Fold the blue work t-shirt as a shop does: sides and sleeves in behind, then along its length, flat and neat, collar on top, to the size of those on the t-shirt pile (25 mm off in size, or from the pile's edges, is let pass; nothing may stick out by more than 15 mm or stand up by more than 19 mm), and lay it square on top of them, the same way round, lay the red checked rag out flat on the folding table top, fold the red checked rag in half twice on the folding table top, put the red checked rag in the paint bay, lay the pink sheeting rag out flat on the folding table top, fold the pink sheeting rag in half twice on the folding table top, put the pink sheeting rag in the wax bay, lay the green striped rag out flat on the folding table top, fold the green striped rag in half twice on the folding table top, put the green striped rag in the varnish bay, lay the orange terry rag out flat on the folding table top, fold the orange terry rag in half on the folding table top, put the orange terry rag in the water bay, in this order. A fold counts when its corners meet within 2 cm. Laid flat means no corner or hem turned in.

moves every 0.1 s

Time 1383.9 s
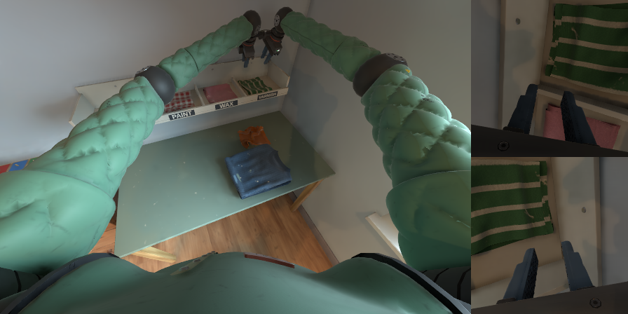C553 R541591500476590536460457581031e602548361 L513591490494590544523544413030e436558367 E500552

hold
R499501498500500500488 L499501498500500499489
R500515495499500499500 L499516495498500499500
R499531492497500499478e478517506 L499532492497500499479e517514499
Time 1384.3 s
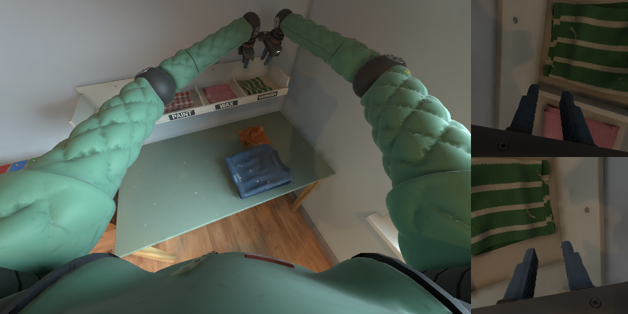C553 R541595499476590536460458581027e602550361 L513595490494590543523543413019e435560367 E500552

R499536493496500499500e474518506 L500537493496500498500
R499532496496500498500 L498532495496500498500
R498529496497500498500 L499528495496500499500
R498523497498500499493 L499522497497500499492
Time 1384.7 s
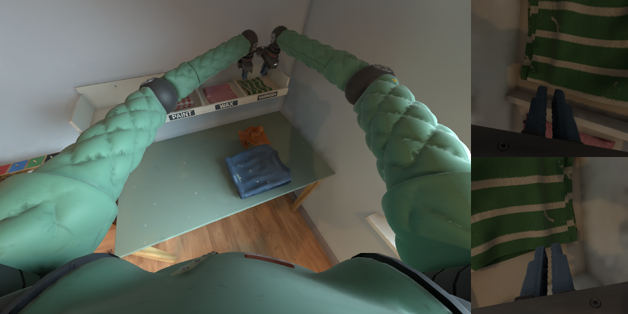C553 R540610497478593530459463583007e600556361 L513610488496593537524537410008e436567366 E500552

R500518497498500499500 L500518497498500499500
R499515497498500499500 L499515498499500499500
R498510499 L499511500499500499500
R497508501 L498510501
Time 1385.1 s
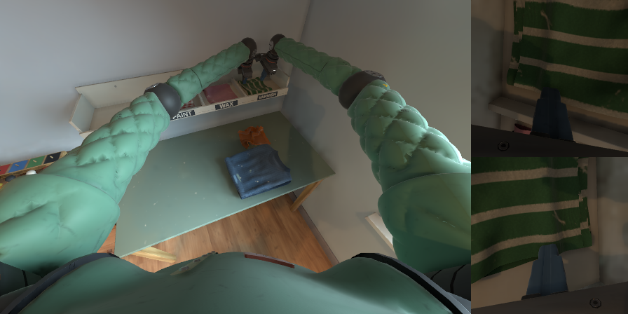C553 R541618498479594528459466584000e597560361 L513618488497594535525535409000e438571365 E500552

R497506502 L498507502
R498505501 L497505503
R498503501 L498502502
R498501502 L497501501
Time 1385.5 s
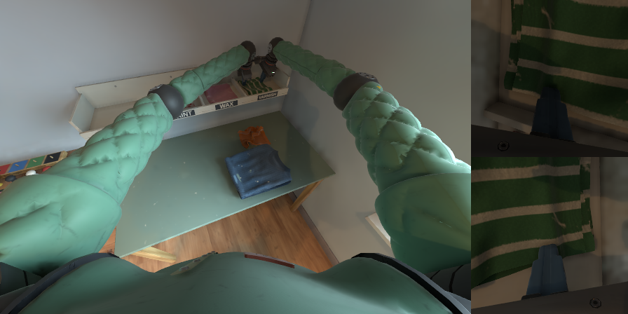C553 R540622499479594528459466584000e593561362 L513622490497594535525534409000e440572365 E500552

R498499501 L497500501
R497498500 L498500500
R499498500 L498498499
R499496499 L498497499
